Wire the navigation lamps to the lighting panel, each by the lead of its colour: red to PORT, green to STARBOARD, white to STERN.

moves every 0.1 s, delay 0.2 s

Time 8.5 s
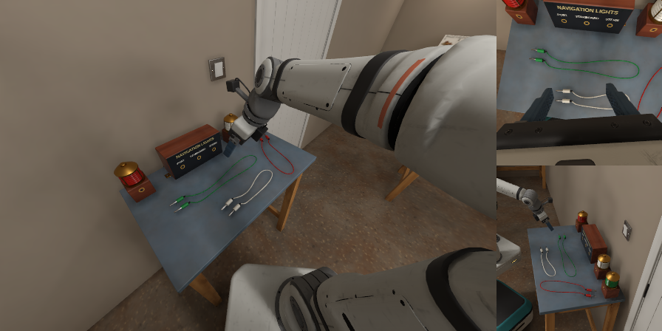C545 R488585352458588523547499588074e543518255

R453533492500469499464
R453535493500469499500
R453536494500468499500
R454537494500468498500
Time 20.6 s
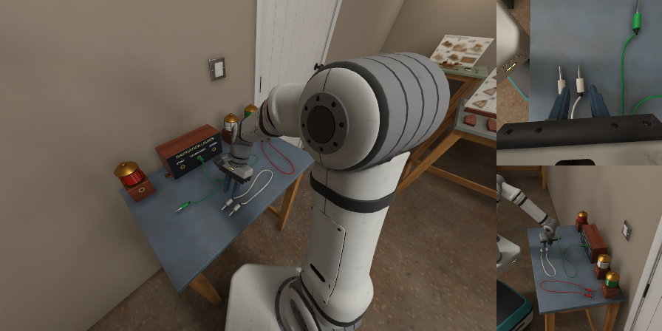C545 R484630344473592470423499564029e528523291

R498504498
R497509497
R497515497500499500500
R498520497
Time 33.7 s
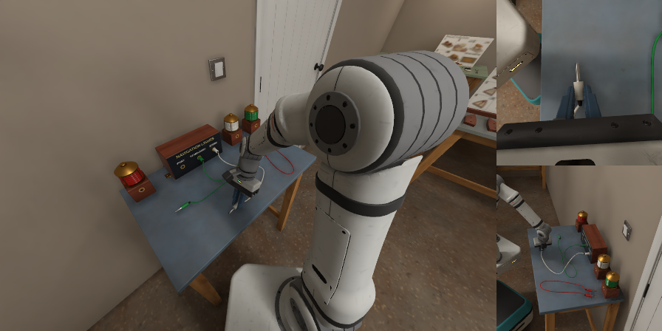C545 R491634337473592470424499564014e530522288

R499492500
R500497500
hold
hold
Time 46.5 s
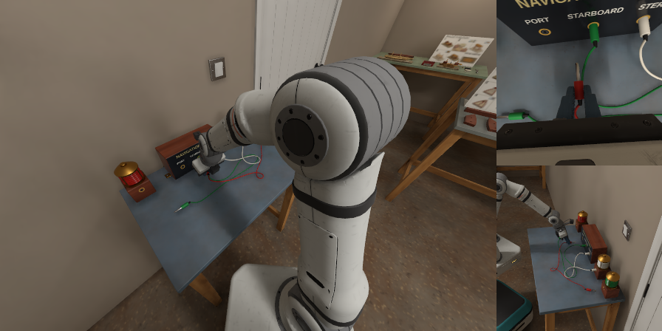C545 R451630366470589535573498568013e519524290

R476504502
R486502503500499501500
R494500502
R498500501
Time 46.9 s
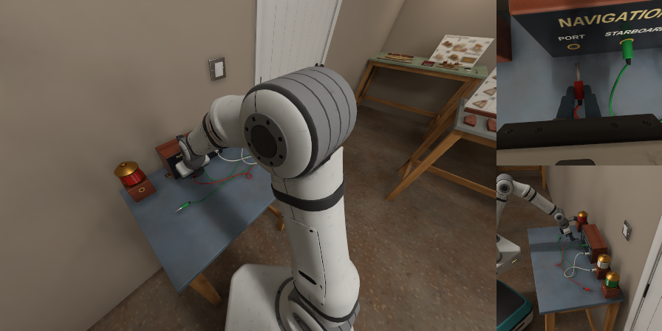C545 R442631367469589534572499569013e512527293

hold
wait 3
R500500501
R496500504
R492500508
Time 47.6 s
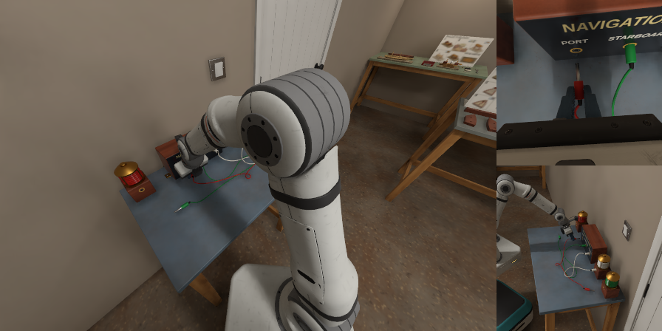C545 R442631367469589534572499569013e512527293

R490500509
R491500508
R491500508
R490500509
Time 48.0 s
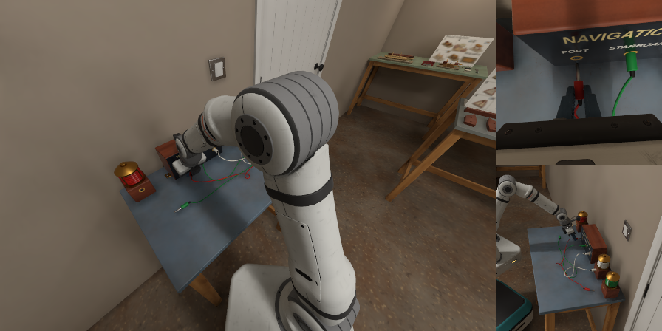C545 R438631371469589534572499569013e509529296

R489501509
R489501509501500501500
R489501510
R488501511
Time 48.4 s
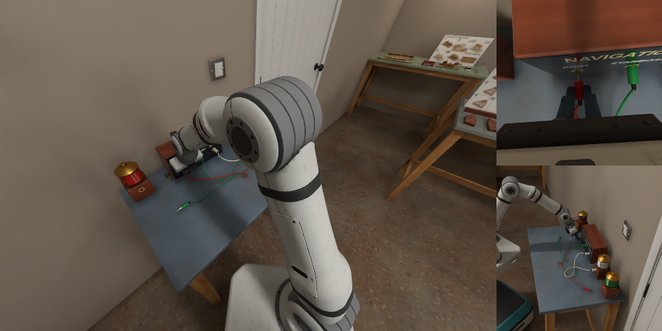C545 R435632374469589534572498569014e506531299

R487501512
R489502510502500502500
R491502508
hold
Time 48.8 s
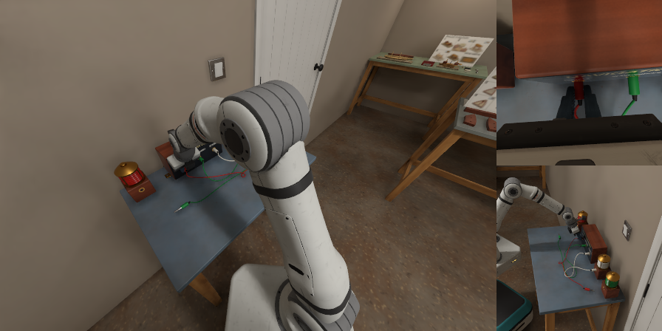C545 R432631377469589534572498569014e504533302

hold
hold
R495501504501500502500
R498500501500500501500
R500500499
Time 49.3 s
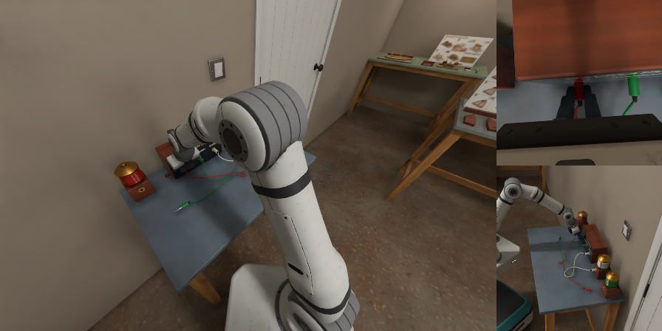C545 R432631377469589534572498569013e504532301

R501500498
hold
hold
R501500498500500500516
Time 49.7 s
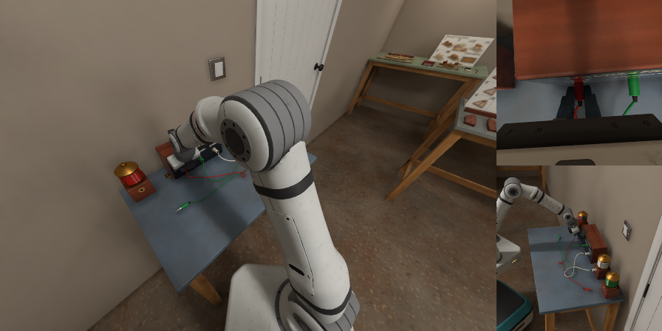C545 R433631376469588535572499569013e505532300

hold
hold
hold
hold
hold
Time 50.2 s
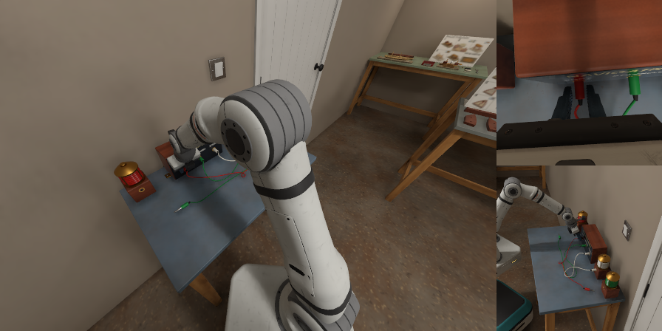C545 R433631376469588535572499569029e505532300

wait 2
R503493498
R507486497
R514480499500501500500
R521478504500503500500
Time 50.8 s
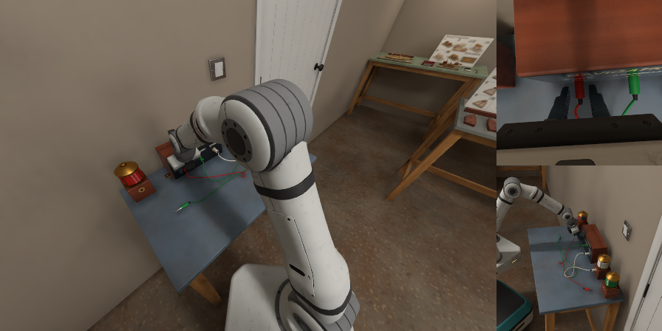C545 R434629375469588535572499569029e507530298

R531480513499505500500
R539483523499507500500
R542488530500508499500
R543491531500508499500
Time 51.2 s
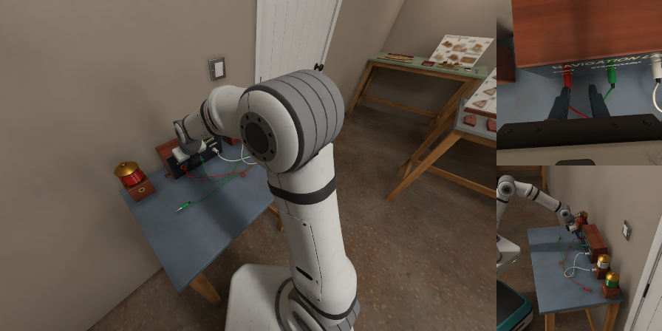C545 R447620380471589536577499564029e515527296

R545493531500508500500
R546492532500509500500
R546492532501509499500
R544494532501509499500
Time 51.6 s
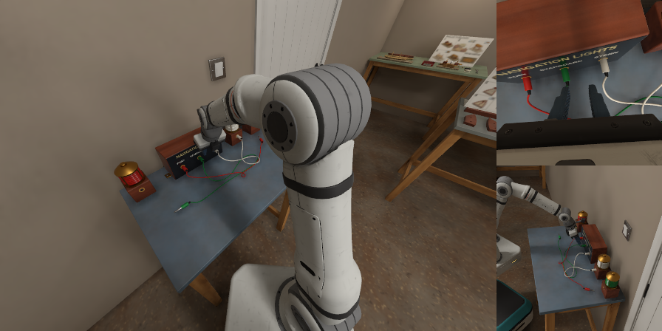C545 R464617392475589539583500555029e521527299

R544496532500510500500
R544497531500510500500
R544497531500510500500
R543497532500510500500
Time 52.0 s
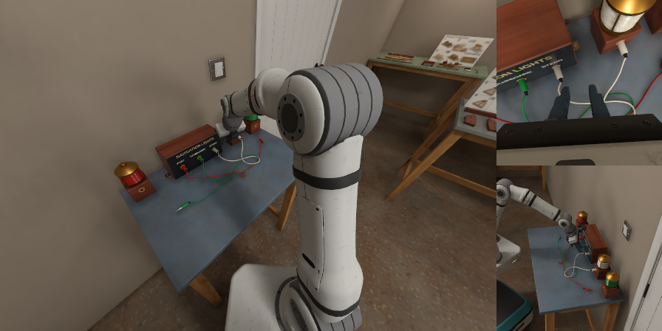C545 R485614407481589542591499542029e525528304

R544499533500510499500
R544500532501509499500
R542502531501508500500
R539504529500507500500
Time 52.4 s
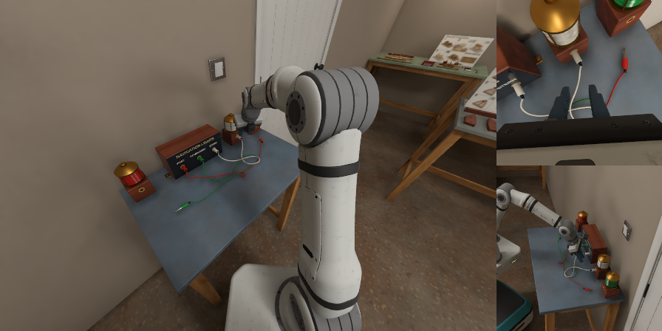C545 R502614419487589544596499530029e530531312

R533505525500506499500
R527505520501504499500
R519504513501502500500
R512503508
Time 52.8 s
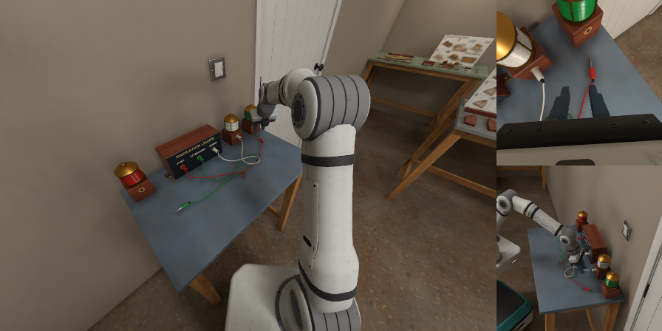C545 R517615431492589545598499520029e534536320

R505502504500501500500
hold
hold
hold
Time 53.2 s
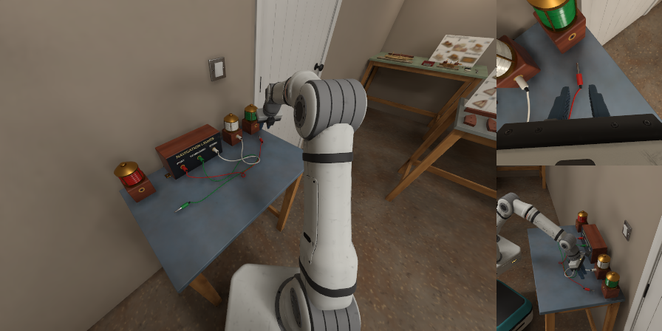C545 R522617434492589545598499519029e535537322

hold
R499503503500499500500
R498507506500498500500
R498513510500497500500
R498516511500497500500
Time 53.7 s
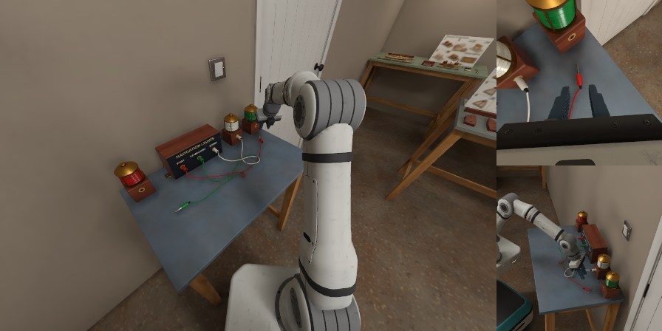C545 R521618435492589545598499520029e535538323

R498519510500497500500
R498521508
R498522504501498500500
R499523501
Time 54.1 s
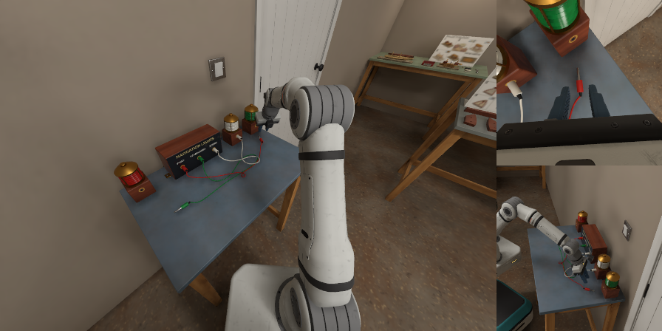C545 R520626440490589545597499524029e534543329

R499522499
R500521499
R500519500
R500516500
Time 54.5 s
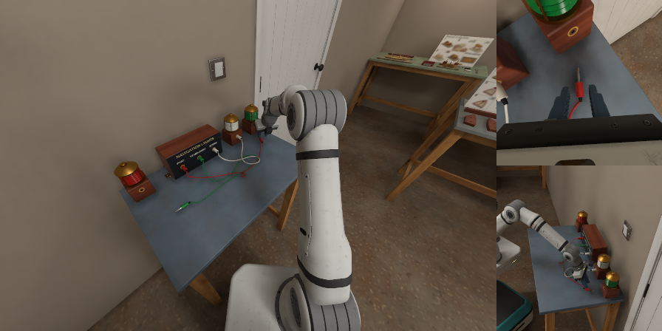C545 R520635440489588545597499525029e534545332

R500512499
R500507499
R500503500
hold
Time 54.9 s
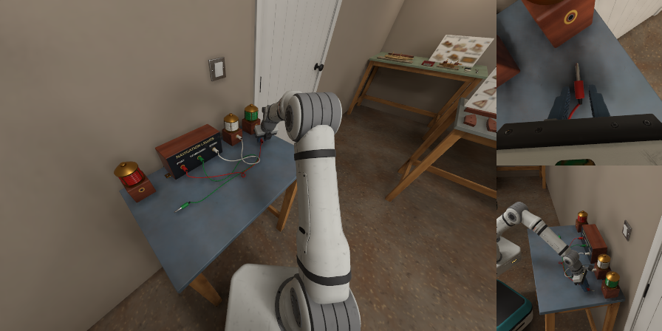C545 R520642440489588545597499525029e534547333

hold
R500499500500500500471
hold
hold
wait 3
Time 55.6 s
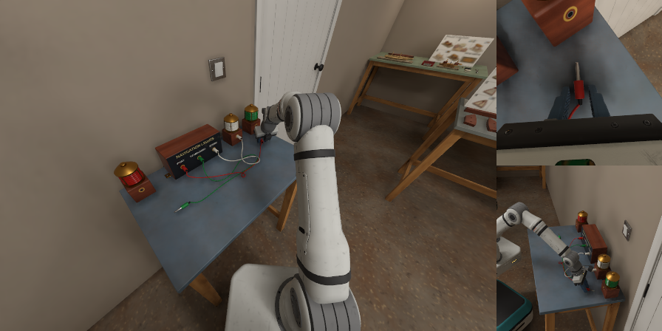C545 R520642440489588545597499525029e534547334

hold
hold
R500499500
R500495500
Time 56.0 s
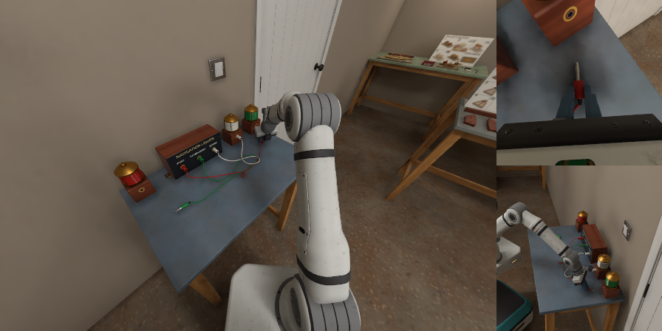C545 R520642440489588545597499525014e534547334

R500490500
R500484500
R500480500
R500481500
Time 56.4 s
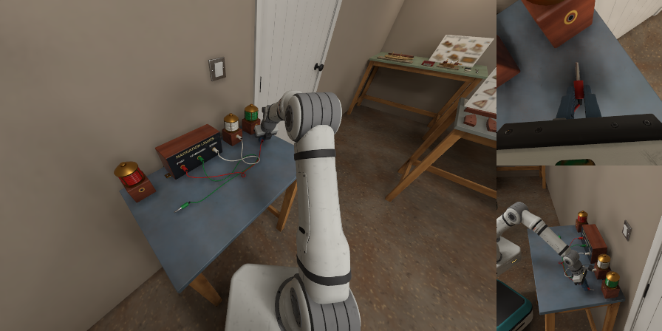C545 R520638440489588546597499525014e534546332

R500484500
R500491500
hold
hold
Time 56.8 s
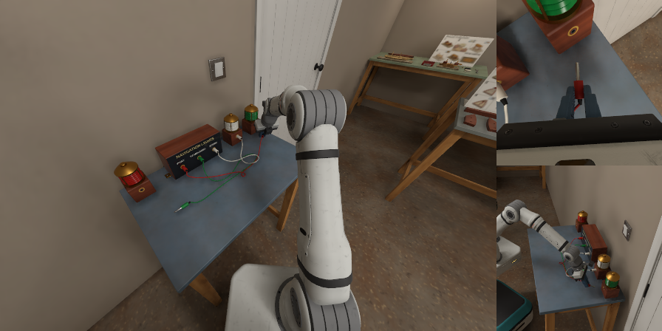C545 R520631440489588546597499525014e534544330

R495497495
R489494489500499500500
R481489481
R475487474499498500500
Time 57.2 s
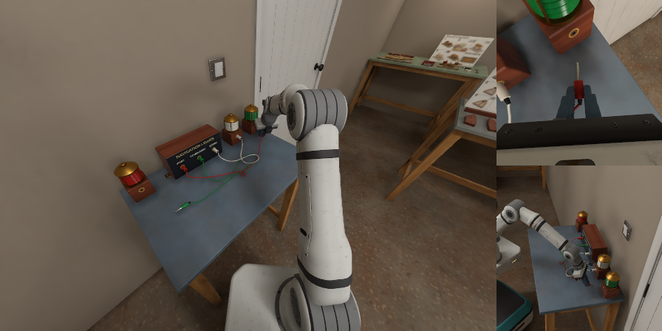C545 R518631439489588545597499525014e533543328

R468487466499497500500
R464488461500496500500
R462489459500495500500
R462491460499494500500
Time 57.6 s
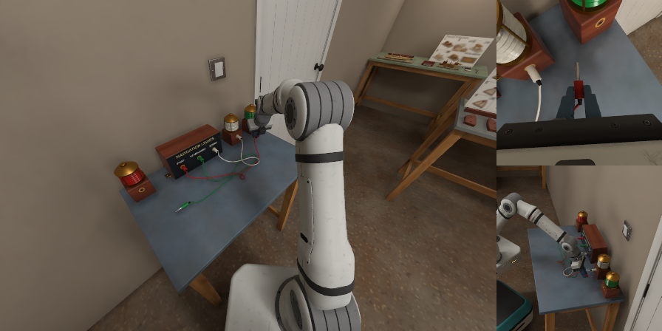C545 R507626427488589545596499529014e529535317

R463493460499494500500
R464495459500494500500
R464496457500493500500
R463497457499493501500
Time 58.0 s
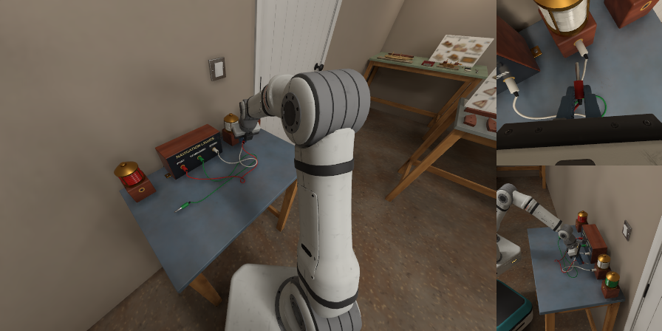C545 R491622409484589544593498537013e526528305

R463499457499493501500
R464500457500493500500
R465500456500493500500
R465500456499493500500
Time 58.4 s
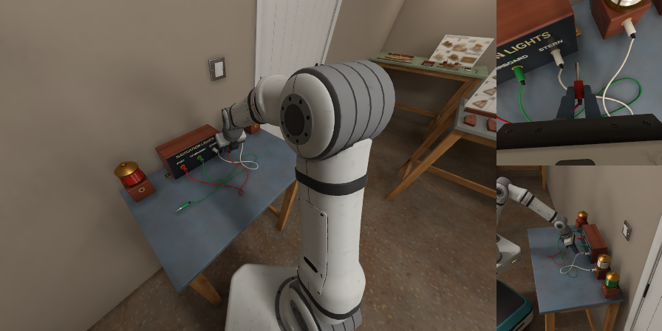C545 R475621391480589542589499546013e523525295

R464500456499493500500
R464500456499494500500
R462500458500494501500
R462501459500494501500
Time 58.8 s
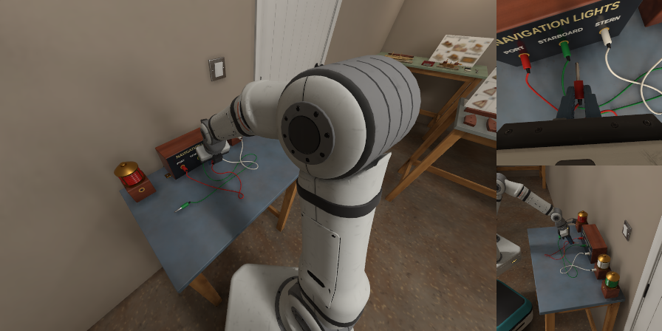C545 R458621369476589539583498555013e522522286

R461502460499494500500
R460504460499494500500
R459507462500495500500
R458509464500495501500
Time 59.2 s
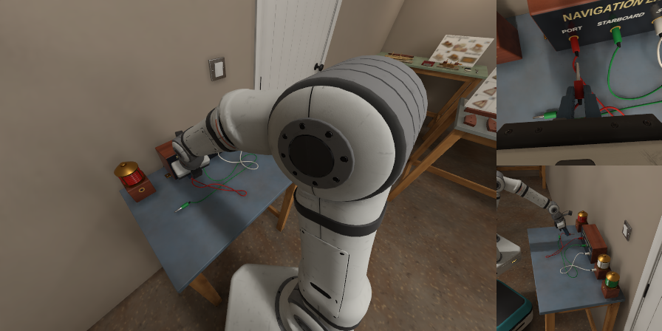C545 R441622352472589537578498562013e518522282

R457511468499495501500
R457513473499496500500
R462514480500497500500
R470512487500497501500
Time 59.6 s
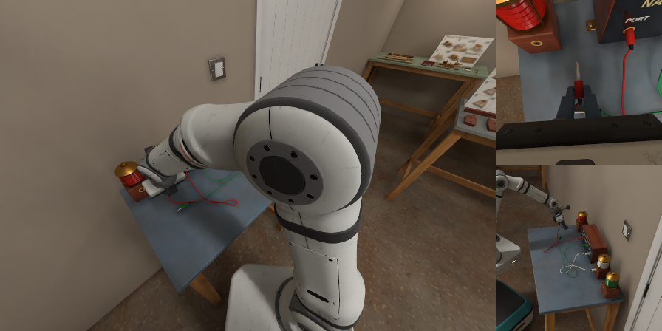C545 R425626339470589535574499567013e507525282

R479508495
R486506501
R493503502
hold
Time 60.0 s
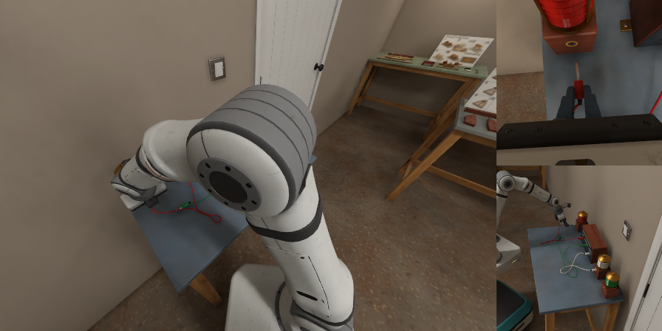C545 R413631335469589534572499569013e500529283

hold
hold
R495499505
R490499509
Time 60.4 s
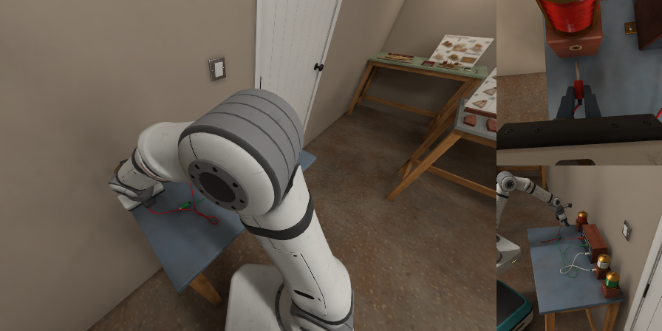C545 R412631335469589534572499569013e499529283

R490500509
R492500508
R492500508
R491501509
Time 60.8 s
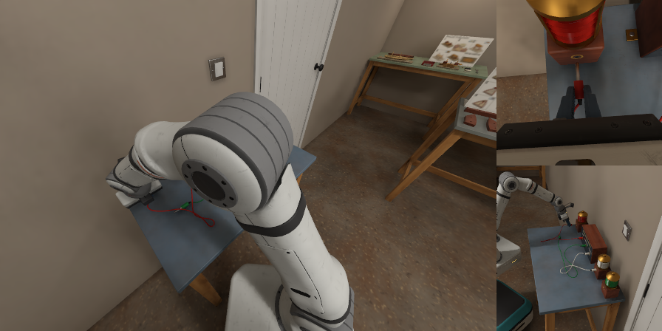C545 R409631338469589534572499569013e496531285

R490501509501500500500
R490500509
R489500510
R489500510
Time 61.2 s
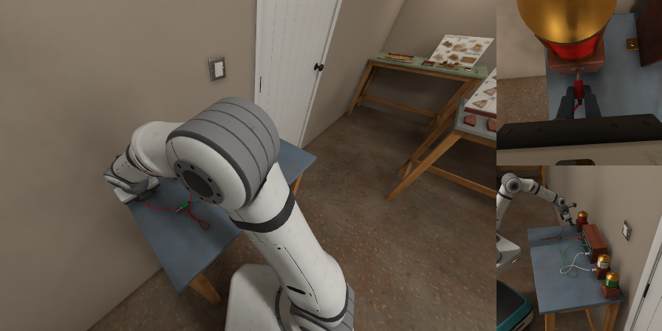C545 R405631342469589535572498569014e493533288

R488501511501500502500
R490501509502500503500
R492502507
hold
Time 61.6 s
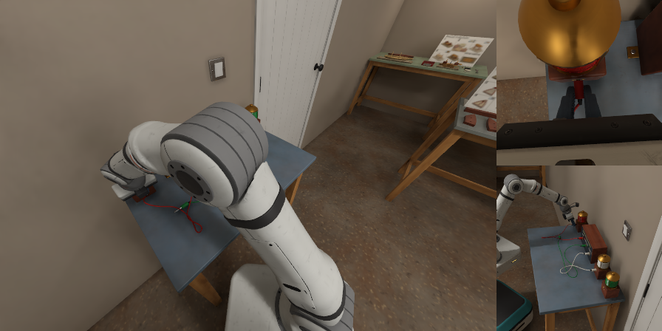C545 R402631345469589534572498569014e491535290

hold
R493501506
R494501505
R496500503501499501500
R499499500500499501500
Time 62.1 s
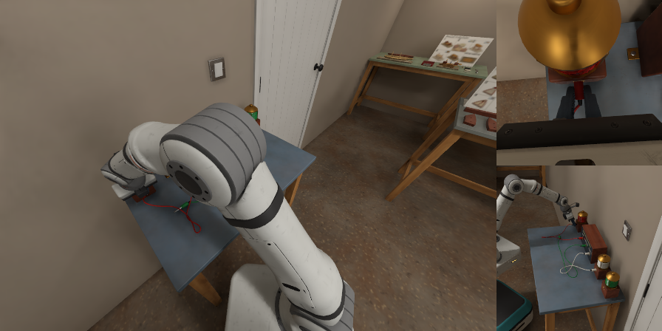C545 R402632345469589534572498569013e491535290

R500499499500500501500
R501499498
R502499498500500500500
hold
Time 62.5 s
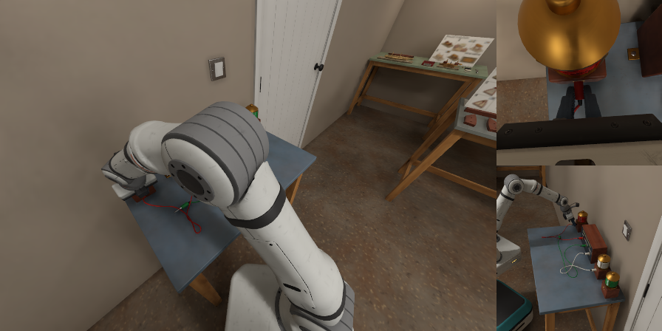C545 R402631345469588534572499569013e492534289

hold
R502499497500500499516
hold
hold
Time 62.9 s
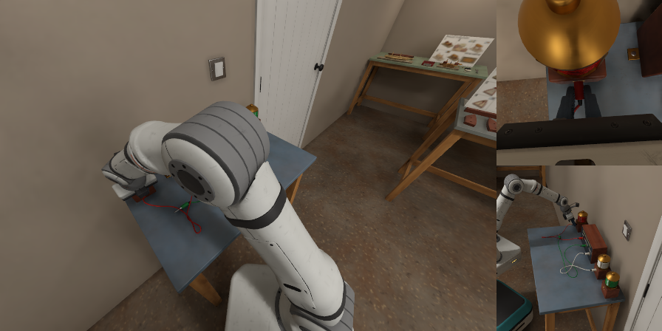C545 R402631345468588534572499569013e492534289

R501499499
hold
hold
hold
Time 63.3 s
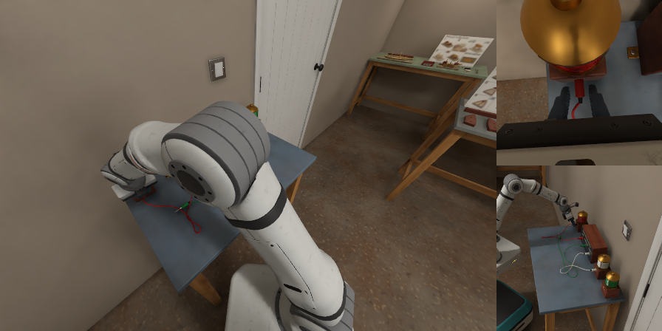C545 R403631344469589534572498569029e492534289

hold
R503493498
R507485495500499500500
R512478492499494499500
R517477491497488497500
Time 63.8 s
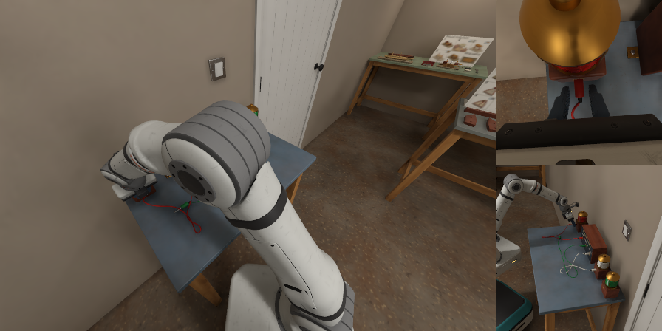C545 R404629344469589534572498569029e494532287

R521483493497481496500
R523491494497475495500
R523497496497471495500
R523499497498470495500
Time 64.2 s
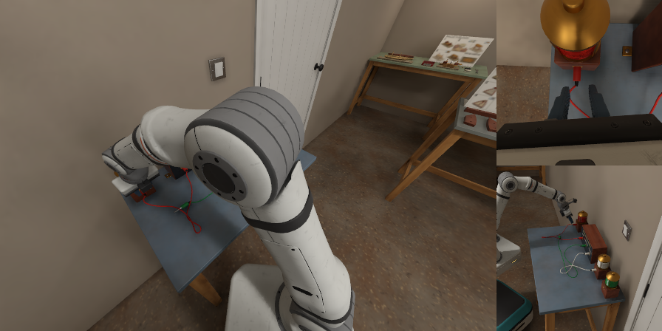C545 R413621340466592522551498586029e503528286

R523501498499470496500
R523503498499469497500
R522504499500469499500
R521504499500469500500
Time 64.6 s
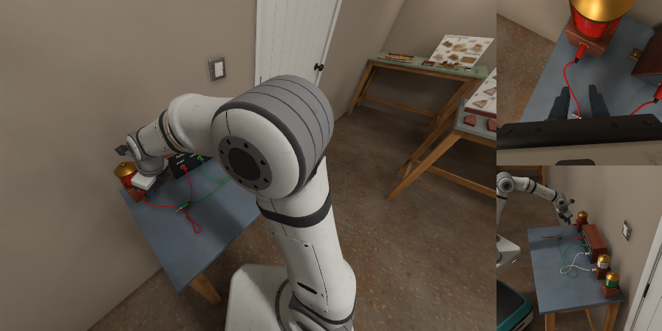C545 R422621340466594507514498599029e508527288

R521505499499469502500
R521506499499469503500
R521506499499471504500
R520507499498474504500
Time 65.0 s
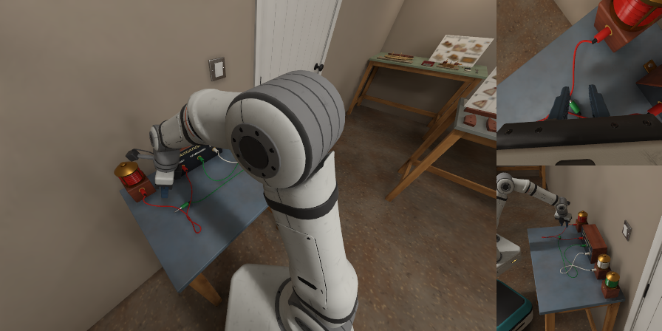C545 R431623340465593490468499595029e510527291

R518509499497478503500
R516509499497483503500
R512509499498489502500
R509509500499493501500
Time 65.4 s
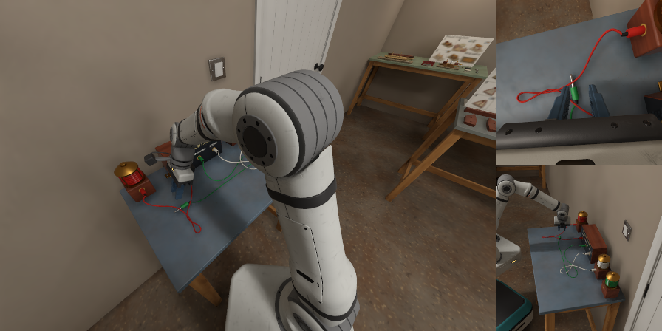C545 R440627340466590472435499576029e511528295

R505506500
hold
R500499500
hold
